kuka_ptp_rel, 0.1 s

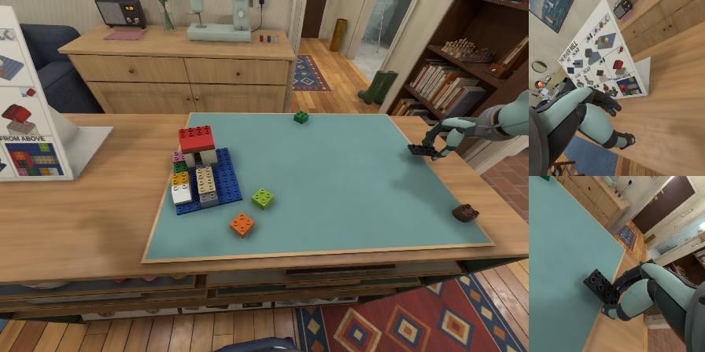R joints 123 114 -108 106 -112 59 -163, 539 -492 40, 0 1 -100, 98 -20 0, 28, tips 13 20 105, 18 59 105, 3 60 105. L joints 152 104 -103 136 130 -125 139, 437 320 152, 0 0 -100, -77 -64 0, 44, tips 12 -11 104, 18 -67 105, 3 -67 105. Torso joints 106. Base. Head -9 32. Camera 250 -14 347, 63 -13 -77, -14 -99 5

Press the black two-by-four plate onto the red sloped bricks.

R: PTP_REL {A1 0.25, A2 -0.25, A3 0.93, A4 1.07, A5 -0.81, A6 1.43, A7 0.75}
R: GRIP(13.0)
